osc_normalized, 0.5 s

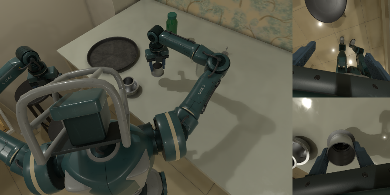R 475 -286 113, 0 0 -100, 0 -100 0, 54. L 419 228 182, 0 0 -100, 0 -100 0, 110. Base. Camera -205 -121 812, 58 -7 -81, -23 -97 -8

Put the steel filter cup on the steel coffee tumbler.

[0.000, 0.000, 0.000, 0.000, 0.000, 0.000, 0.16, 0.000, 0.000, 0.000, 0.000, 0.000, 0.000, -1.00, 0.028, -0.139, 0.286]
